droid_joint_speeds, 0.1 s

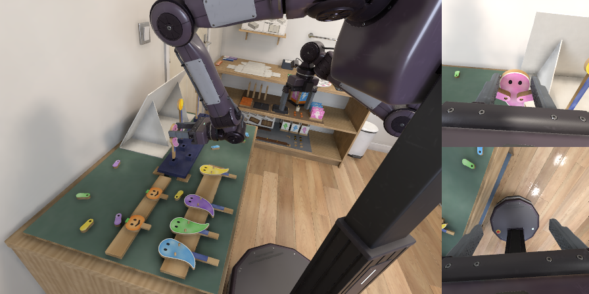R joints 0 1 -32 114 1 -114 32, 375 -36 1040, 0 0 -100, 0 -100 0, 110. L joints 66 52 -142 104 5 -106 157, 370 439 976, 53 82 -22, 84 -54 0, 50. Torso joints 921. Base. Camera -296 553 1383, 75 -33 -57, -33 -94 11

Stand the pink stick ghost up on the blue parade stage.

[0.00, 0.00, 0.00, 0.00, 0.00, 0.00, 0.00, 0.00, -0.06, -0.06, 0.04, -0.07, 0.01, -0.07, -0.02, 0.63, 0.000, 0.000, 0.000, 0.00]
